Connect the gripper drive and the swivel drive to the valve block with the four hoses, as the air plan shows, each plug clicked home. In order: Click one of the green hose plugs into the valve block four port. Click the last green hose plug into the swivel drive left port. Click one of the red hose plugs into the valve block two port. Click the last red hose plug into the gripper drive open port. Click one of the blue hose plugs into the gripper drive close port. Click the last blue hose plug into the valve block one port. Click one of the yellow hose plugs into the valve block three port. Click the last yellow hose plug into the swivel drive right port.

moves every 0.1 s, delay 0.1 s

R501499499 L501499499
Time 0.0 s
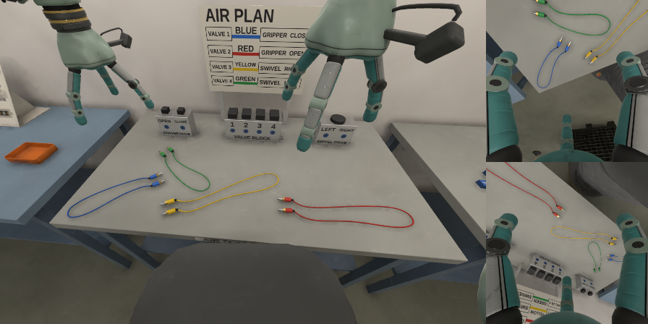C547 R530538313500600500400500501142t500418647i571541647m429541647e594506300 L421554351500600500600500499142t500582647i571459647m429459647e387511291 E500546

E510501
E535503
E569506
E600509
R500499498 L500498498 E615510
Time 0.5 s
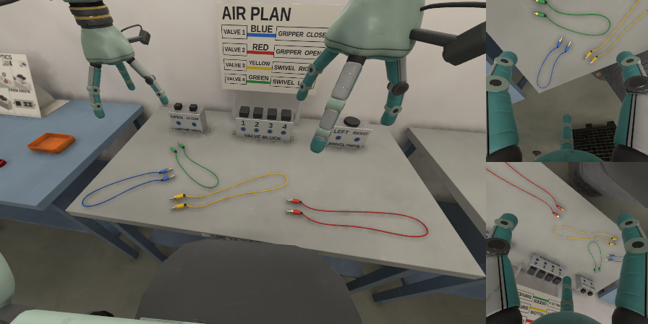C547 R543538307500600500401500517142t500418647i571541647m429541647e604506284 L441554362500600500599500484142t500582647i571459647m429459647e398511308 E509547

L500498498 E610509
E584507
hold
hold
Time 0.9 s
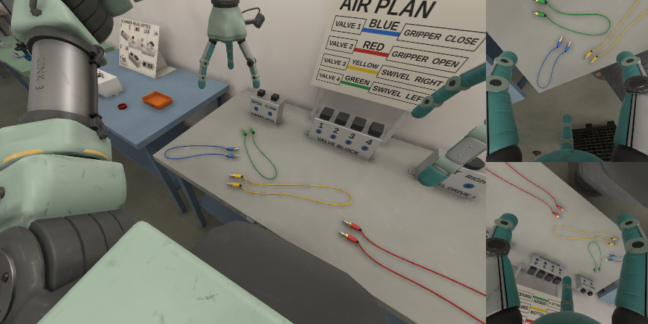C549 R571537283500600500417500556142t500418647i571541647m429541647e617505237 L501553375500600500583500444142t500582647i571459647m429459647e440510343 E534549

hold
hold
hold
hold
hold
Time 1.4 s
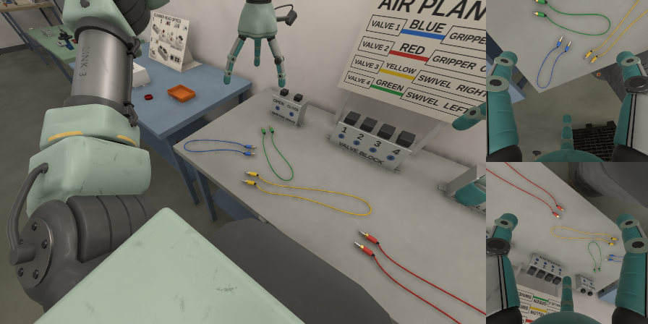C550 R574537279500600500420500560142t500418647i571541647m429541647e617505231 L508553375500600500580500440142t500582647i571459647m429459647e445510346 E536549

Lt500500499i497502500m503502500
Lt500485504i484509505m516509505
Lt500471508i480511506m520511506
Lt500471506i480511504m520511504
Lt500468502i480512502m520512502
Lt500464495i480512500m520512500
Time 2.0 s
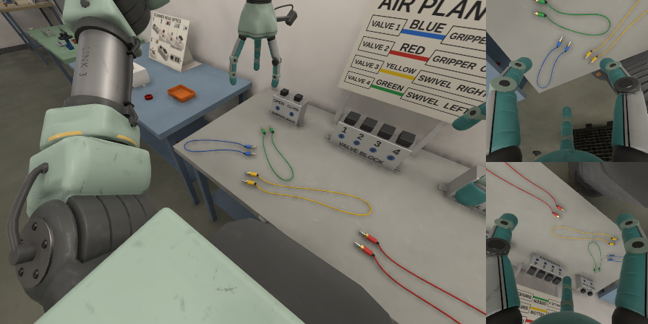C550 R574537279500600500420500560142t500418647i571541647m429541647e617505231 L508553375500600500580500440096t500553654i550471652m450471652e445510346 E536549

Lt500464491i480512499m520512499
Lt500466486i483510497m517510497
Lt500469481i488507496m512507496
Lt500472477i492505496m508505496
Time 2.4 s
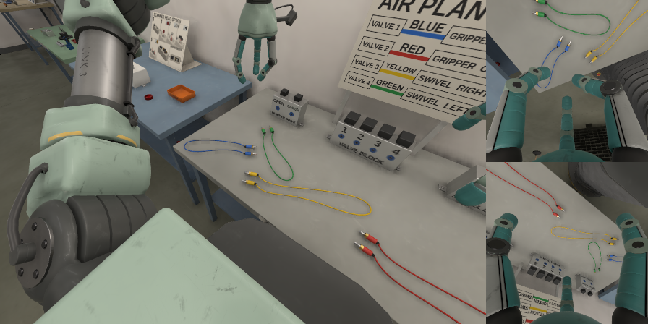C550 R574537279500600500420500560142t500418647i571541647m429541647e617505231 L508553375500600500580500440029t500507642i527485650m473485650e445510346 E536549

Lt500477478i495503497m505503497
Lt500482481
Lt500486483
Lt500493485
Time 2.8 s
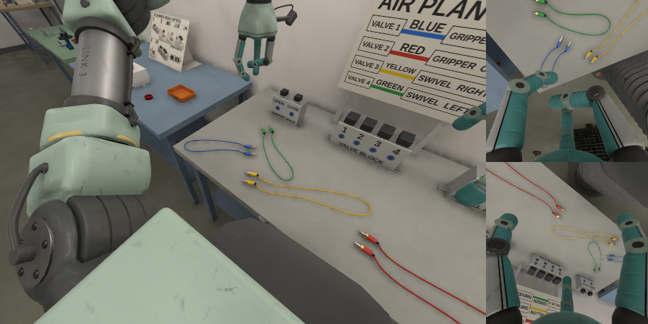C550 R574537279500600500420500560142t500418647i571541647m429541647e617505231 L508553375500600500580500440030t500479618i521488647m479488647e445510346 E536549

Lt500497492
Lt500500496
L500498497t500501496
L500497497
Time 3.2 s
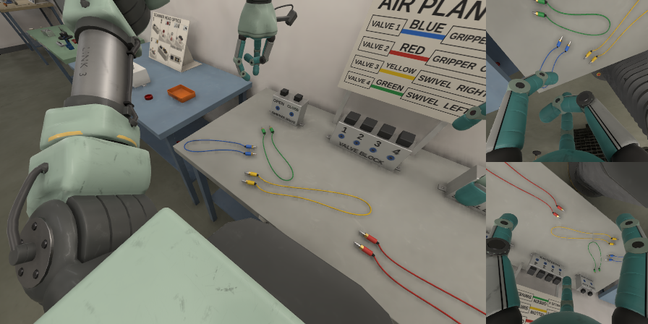C550 R574537279500600500420500560142t500418647i571541647m429541647e617505231 L508553375500600500580500440034t500472603i520488647m480488647e445510346 E536549

Lt500501497
Lt500500498
hold
hold
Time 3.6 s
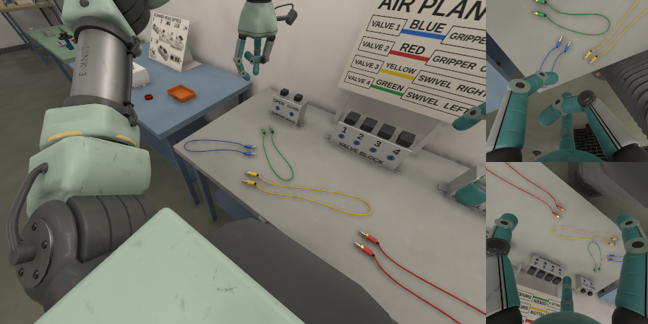C550 R574537279500600500420500560142t500418647i571541647m429541647e617505231 L508553374500600500580500440033t500473599i520488647m480488647e445510346 E536549

L495503500501501501500t500500501
L489509502502502502500
L479519506503504503500t500500502
L469528511504505504500t500499502
L459537515505507506500
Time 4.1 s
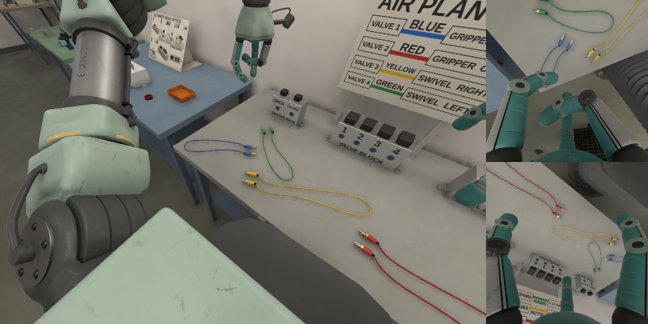C550 R574537279500600500420500560142t500418647i571541647m429541647e617505231 L504557376498600502579503438034t500472601i520488647m480488647e441512346 E536549

L451543518506509507500
L446548519507509508500t500500501
L445550519507510508500
L445550519507510508500
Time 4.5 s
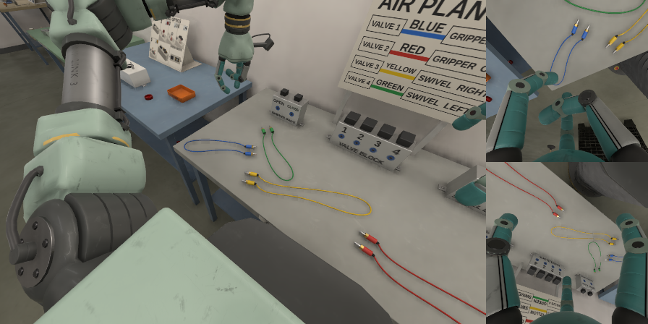C550 R574537279500600500420500560142t500418647i571541647m429541647e618505231 L489570382491599509572512432034t500472602i520488647m480488647e429520346 E536549

L445550519508510507500
L445550520508510507500
L445549519508510507500
L449546518508509506500
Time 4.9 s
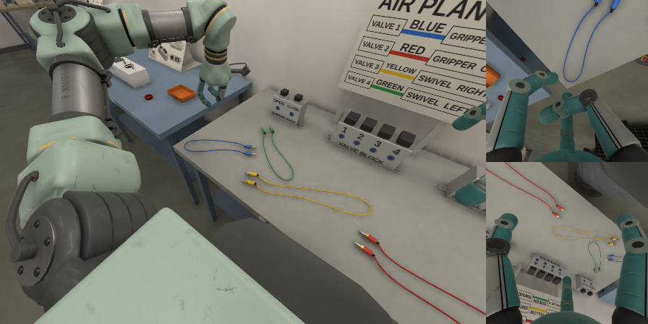C550 R574537279500600500420500560142t500418647i571541647m429541647e618505231 L471587389485597518563523426034t500472603i520488647m480488647e417530344 E536549

L455540515507508506500
L465531511506506504500
L475521507504505503500
L486511504
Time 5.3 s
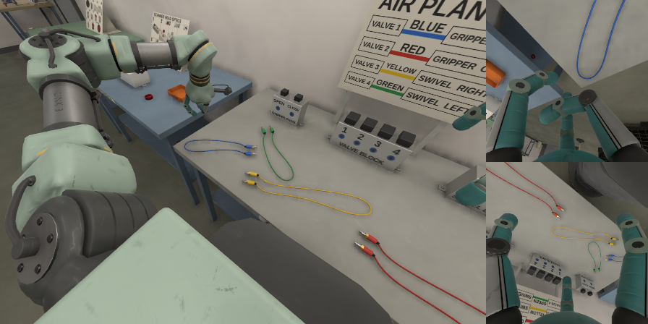C550 R574537279500600500420500560142t500418647i571541647m429541647e618505231 L458599394481595525556532423034t500472603i520488647m480488647e410536341 E536549

hold
hold
hold
L500499498501500500500
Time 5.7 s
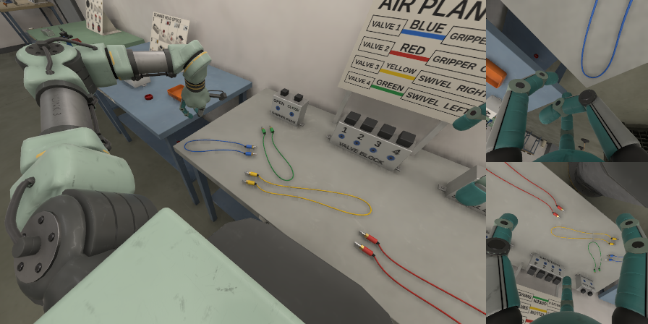C550 R574537279500600500420500560142t500418647i571541647m429541647e618505231 L455602395481594528553534422034t500472603i520488647m480488647e408538340 E536549

hold
hold
L500498499
hold
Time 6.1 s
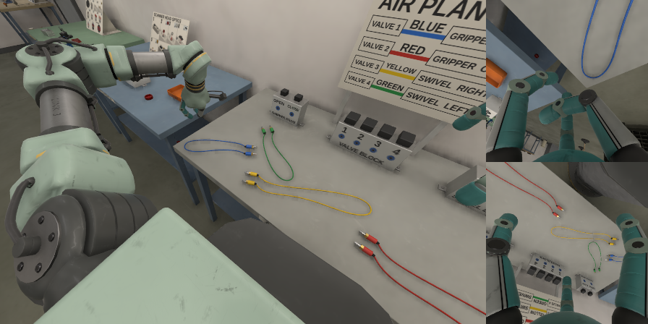C550 R574537279500600500420500560142t500418647i571541647m429541647e618505231 L455602395481594528553534423034t500472603i520488647m480488647e407538340 E536549

B500499499
B503493491
B508481476
B513467458
B517455444
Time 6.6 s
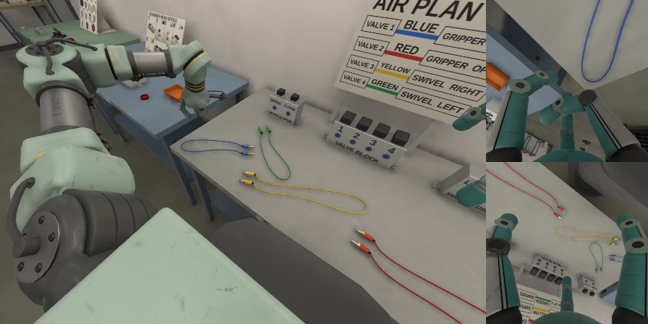C550 R575537279501600500420501560142t500418647i571541647m429541647e624505227 L456603395482594528554534423034t500472603i520488647m480488647e415538340 E537549

B519447433
B521443428
B521443428
B519447433
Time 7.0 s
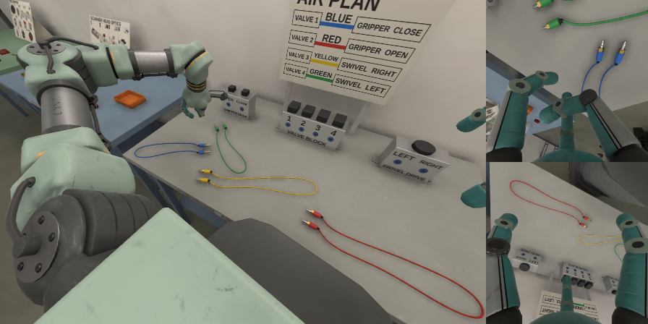C550 R575538279499600500420499560142t500418647i571541647m429541647e620505226 L455602395480594528553535423034t500472603i520488647m480488647e412538341 E536549

B516455443
B512466457
B508480475
hold
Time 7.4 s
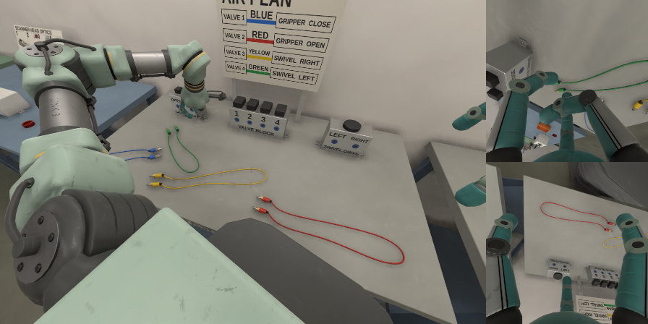C550 R573538279499600500420499560142t500418647i571541647m429541647e616505231 L454602395480594529553535423034t500472603i520488647m480488647e406538340 E536549

hold
hold
hold
hold
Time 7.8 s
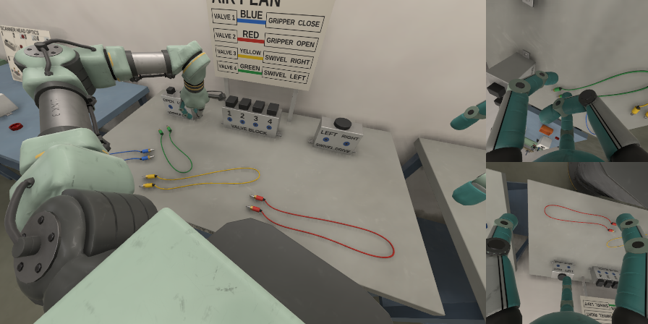C550 R574537279500600500420500560142t500418647i571541647m429541647e619505231 L455603395481594528554534423034t500472603i520488647m480488647e408538339 E537549

hold
hold
hold
hold
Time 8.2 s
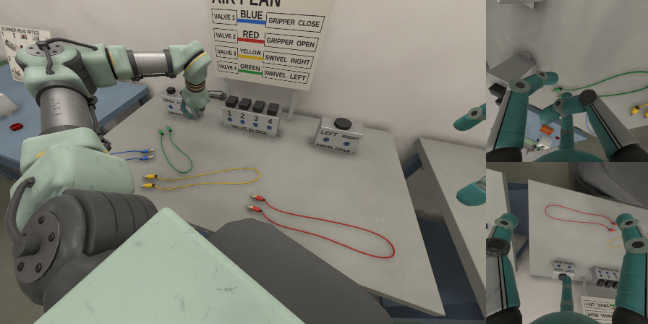C550 R574538279500600500420500560142t500418647i571541647m429541647e617505231 L455602396481594529553535423034t500472603i520488647m480488647e407538340 E536549

hold
hold
hold
L496499500
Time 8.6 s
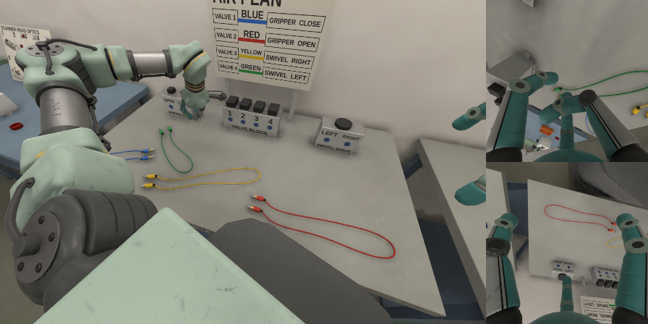C550 R574537279500600500420500560142t500418647i571541647m429541647e618505231 L455602396481594528553534423034t500472603i520488647m480488647e408538340 E536549

L489501502
L476504506
L466507510
L455508514
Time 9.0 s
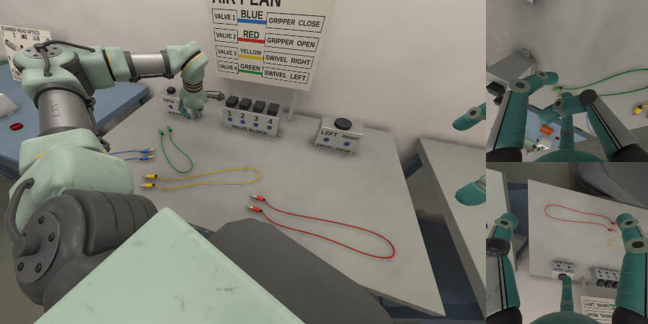C550 R574537279500600500420500560142t500418647i571541647m429541647e618505231 L451603397481594528553534423034t500472603i520488647m480488647e404540338 E536549

L448509516
L443510518
L442512517
L447517516500499501500
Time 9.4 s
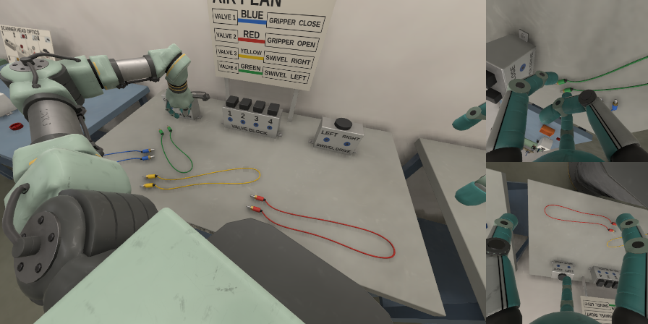C550 R574537279500600500420500560142t500418647i571541647m429541647e618505231 L435607403481594528553534423034t500472603i520488647m480488647e398545333 E536549

L453521514
L465524510
L475525507
L486521503
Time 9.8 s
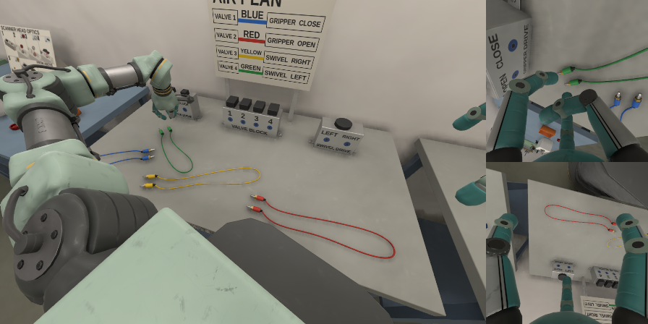C550 R574537279500600500420500560142t500418647i571541647m429541647e618505231 L420614407480594528554534423034t500472603i520488647m480488647e395548331 E536549

L493516501
hold
hold
hold
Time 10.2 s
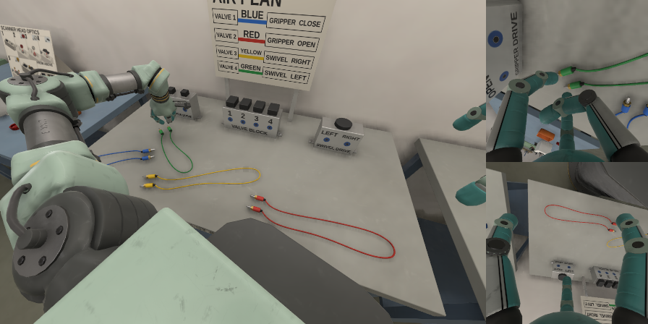C550 R574537279500600500420500560142t500418647i571541647m429541647e618505231 L418619408480594528554534423034t500472603i520488647m480488647e395549331 E536549

hold
hold
L500504498
L500509498500501500500
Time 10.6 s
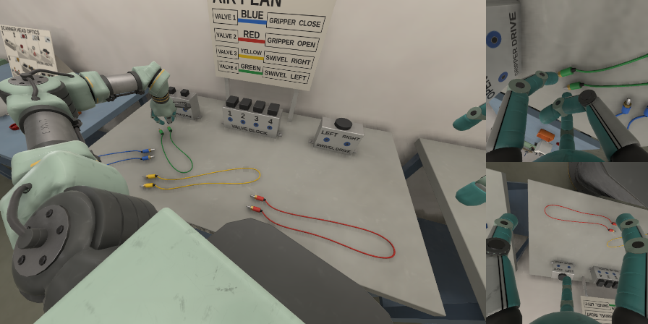C550 R574537279500600500420500560142t500418647i571541647m429541647e618505231 L418620408480594528554534423034t500472603i520488647m480488647e395549331 E536549

L499516498
L499519499
L499520499
L500517499
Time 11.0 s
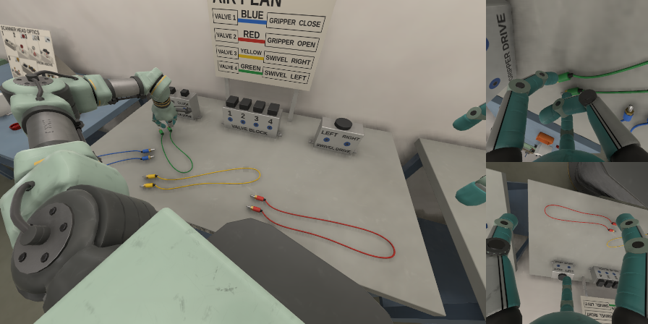C550 R574537279500600500420500560142t500418647i571541647m429541647e618505231 L417626408480594528553534422034t500472603i520488647m480488647e396550332 E536549

L500513498
L500509498
hold
hold
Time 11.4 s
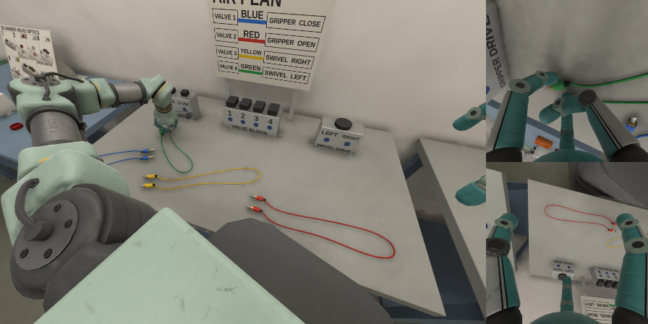C550 R574537279500600500420500560142t500418647i571541647m429541647e618505231 L417630408480594528553534423034t500472603i520488647m480488647e397551333 E536549

hold
hold
hold
hold
hold
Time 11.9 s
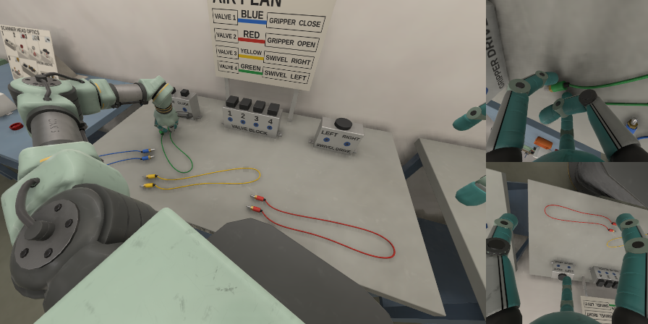C550 R574537279500600500420500560142t500418647i571541647m429541647e618505231 L417630408480594528553534422034t500472603i520488647m480488647e397551333 E536549

Li491505500m509505500
Li484509492m516509492
Li484509491m516509491
Li484509490m516509490
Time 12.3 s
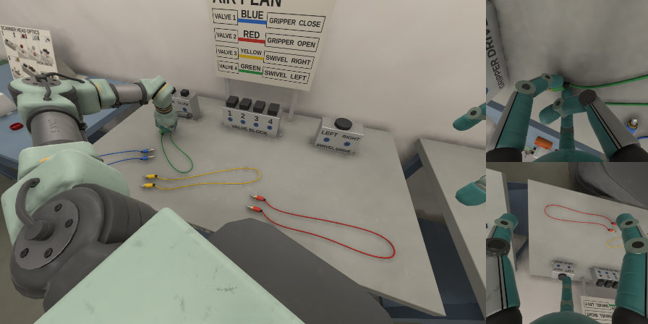C550 R574537279500600500420500560142t500418647i571541647m429541647e618505231 L417630408480594528553534422020t500472603i512496643m488496643e397551333 E536549

Li483506490m517506490
Li483504490m517504490
Li483502490m517502490
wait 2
L502498497
L503498494
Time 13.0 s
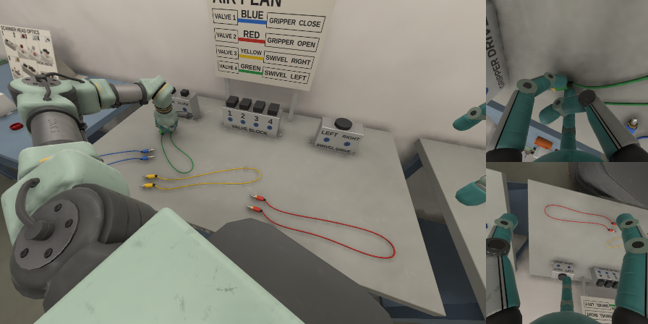C550 R574537279500600500420500560142t500418647i571541647m429541647e618505231 L417630408480594528553534422019t500472603i512498643m488498643e397551333 E536549

L507498490
L509497486
L511495483
L512492481
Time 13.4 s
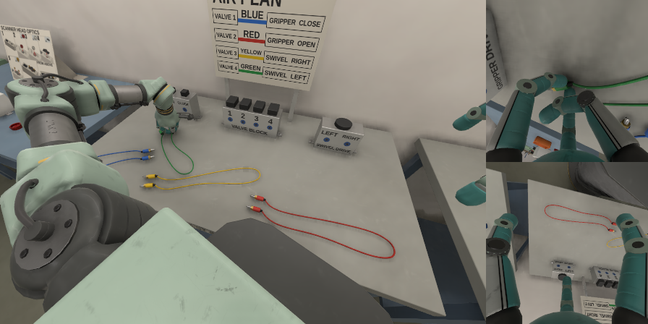C550 R574537279500600500420500560142t500418647i571541647m429541647e618505231 L419630405480594528553534422019t500472603i512498643m488498643e396551332 E536549

L512485482
L513479485500501500500
L518472487500504500500
L526468488500507500500
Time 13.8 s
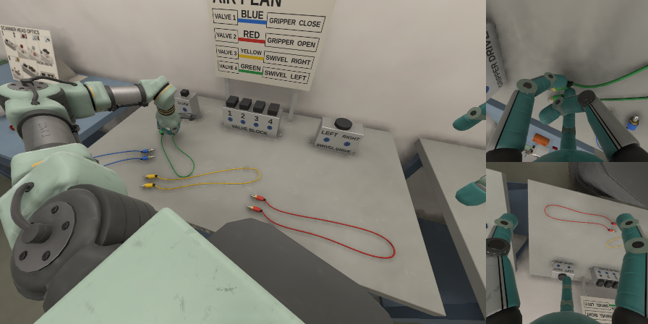C550 R574537279500600500420500560142t500418647i571541647m429541647e618505231 L423626400480594528553534422019t500472603i512498643m488498643e394551330 E536549

L538467486500511500500
L550469484500514500500
L560475482500517500500
L566481480500519500500
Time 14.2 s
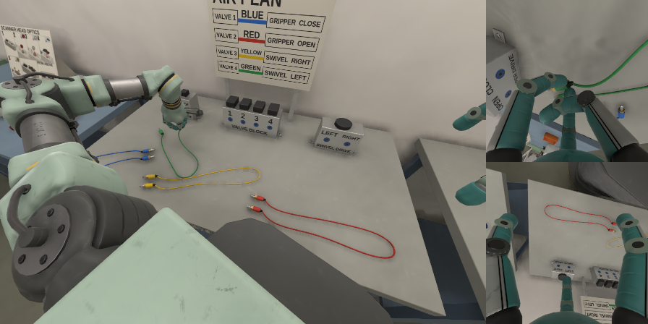C550 R574537279500600500420500560142t500418647i571541647m429541647e618505231 L438616396485594531541535416019t500472603i512498643m488498643e395549331 E536549

L570487479500520500500
L571492478499520500500
L572496478499520499500
L572498478499520499500
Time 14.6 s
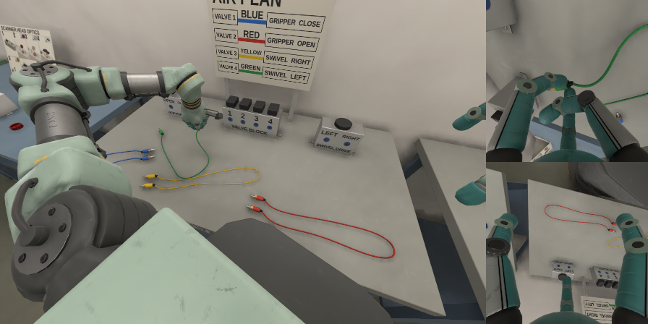C550 R574537279500600500420500560142t500418647i571541647m429541647e618505231 L460613390491594533522534409019t500472603i512498643m488498643e403545338 E536549

L573498478500521499500
L573498478500521500500
L573499478500521500500
L572499478500521500500
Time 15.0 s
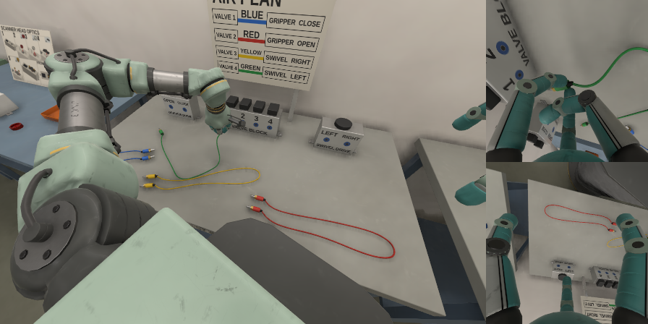C550 R574537279500600500420500560142t500418647i571541647m429541647e618505231 L483613383499594534501534406019t500472603i512498643m488498643e417542346 E536549

L572499479500521499500
L571500480500521499500
L567502485500519499500
L561505492500517500500
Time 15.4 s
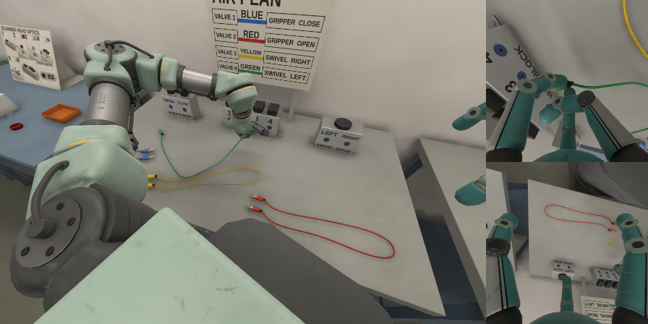C550 R574537279500600500420500560142t500418647i571541647m429541647e617505231 L506613377507594533480534408019t500472603i512498643m488498643e433541352 E536549

L550508503500513500500
L539510513500509500500
L526510520
L516509523
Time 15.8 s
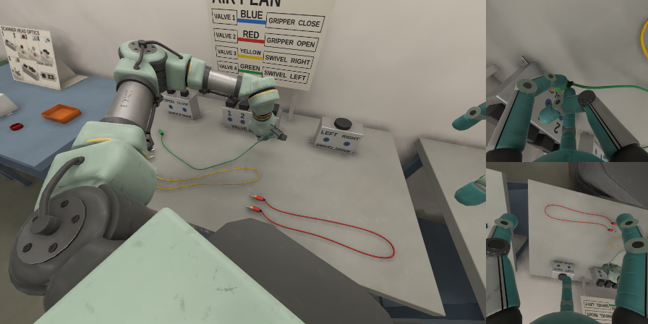C550 R574537279500600500420500560142t500418647i571541647m429541647e617505231 L520617380510594532469533411019t500472603i512498643m488498643e446542355 E536549

L509505519500501499500
L505502514
L503500507
hold
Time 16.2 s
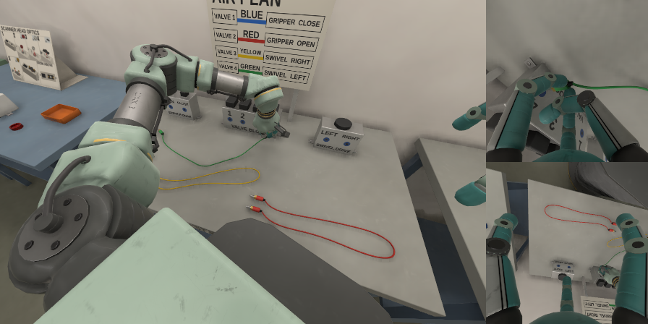C550 R574537279500600500420500560142t500418647i571541647m429541647e617505231 L522618385511594531468533411019t500472603i512498643m488498643e448544355 E536549

hold
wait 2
L500498501
L501498504500499500500
L502498507499499500500
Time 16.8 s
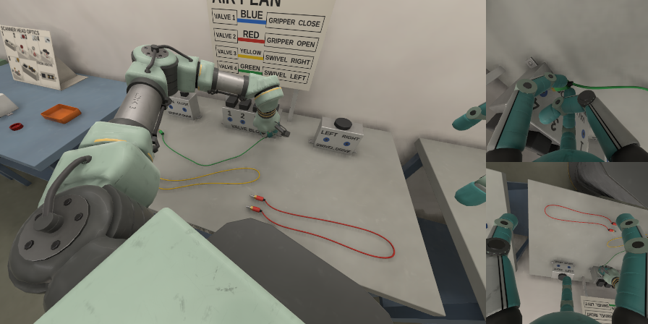C550 R574537279500600500420500560142t500418647i571541647m429541647e617505231 L523618386511594532468534411019t500472603i512498643m488498643e449544356 E536549

L503498509
L504498509499499501500
L503498509
L503498508
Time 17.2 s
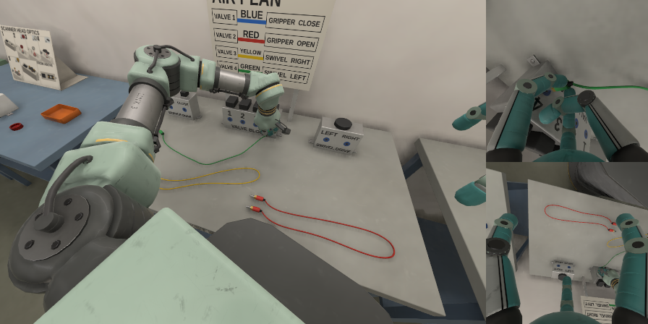C550 R574537279500600500420500560142t500418647i571541647m429541647e617505231 L523618389511595531469533411019t500472603i512498643m488498643e450544356 E536549

L503498508
L503498508
L503498507
L502499506501500499500
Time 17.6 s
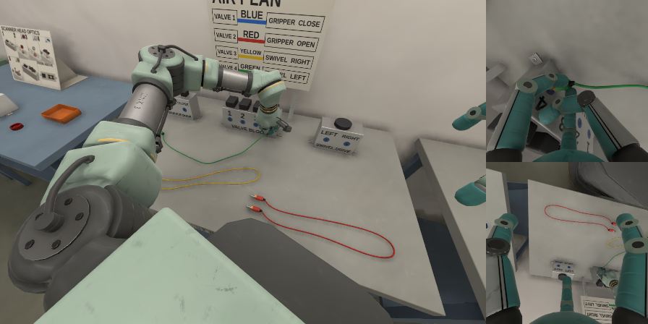C550 R574537279500600500420500560142t500418647i571541647m429541647e617505231 L524618391510595530469532410019t500472603i512501642m488501642e452544356 E536549

hold
hold
hold
L500498501
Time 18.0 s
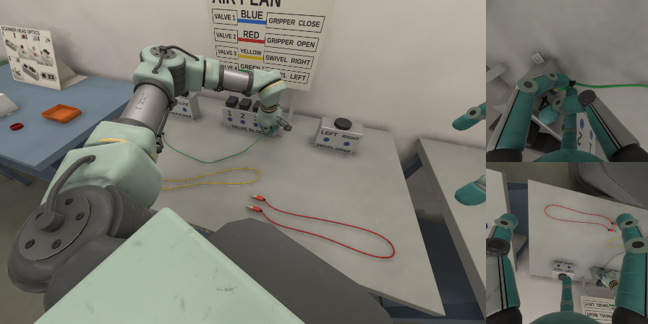C550 R574537279500600500420500560142t500418647i571541647m429541647e617505231 L525618392511595530469532410019t500472603i512501641m488501641e453545356 E536549

hold
Lt500500498i508495499m492495499
hold
Li508496499m492496499
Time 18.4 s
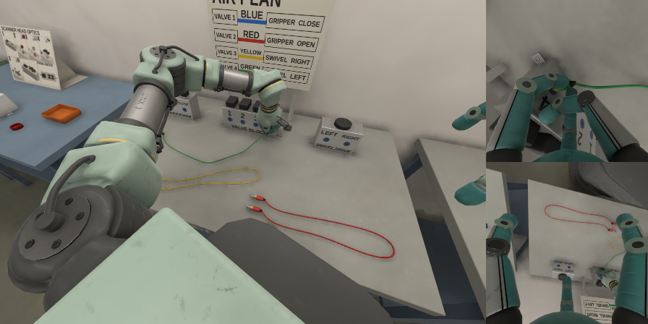C550 R574537279500600500420500560142t500418647i571541647m429541647e617505231 L525618393511595531469533411021t500472602i513499640m486500640e453545356 E536549

Li508494503m493494502
Li501495504m499495504
Li496496503m504496503
Lt500500501i495498503m505498503
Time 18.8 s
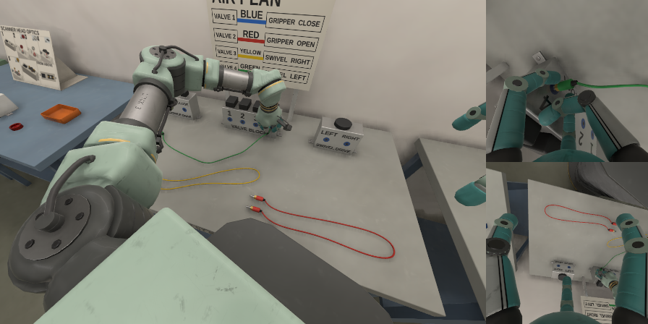C550 R574537279500600500420500560142t500418647i571541647m429541647e617505231 L525618393511595531469533411031t500472601i520492643m480492643e452544356 E536549

Lt500500502i497499503m503498503
hold
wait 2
L499499496
L498499494i500499500
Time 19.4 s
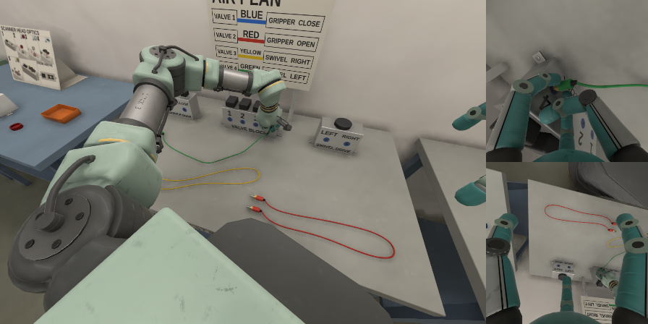C550 R574537279500600500420500560142t500418647i571541647m429541647e617505231 L525618393511595531469533411029t500472603i517491646m483490646e452544356 E536549

L497500490501500500500
L496500488
L496500488502500500500
L496500490
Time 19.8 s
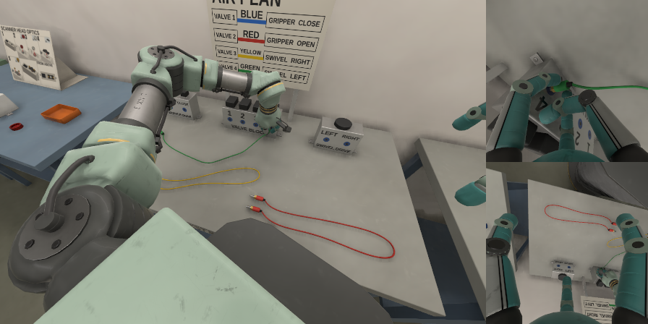C550 R574537279500600500420500560142t500418647i571541647m429541647e617505231 L524619390511594531469533411029t500472603i517490646m483490646e451544356 E536549

L498499493
L499499496
hold
hold
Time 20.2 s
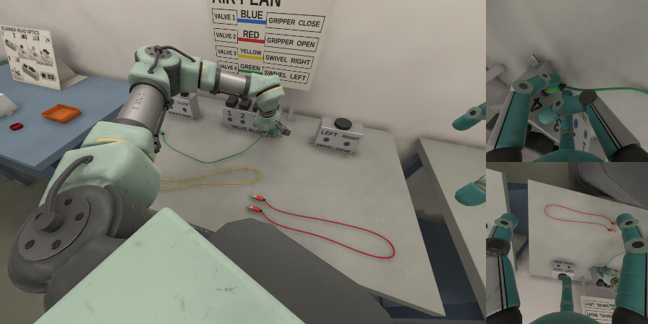C550 R574537279500600500420500560142t500418647i571541647m429541647e617505231 L523619388511594533470534411029t500472603i517490646m483490646e450544356 E536549

Li492505500m508505500
Li489506498m511506498
Li488507497m512507497
Li486507494m514507495
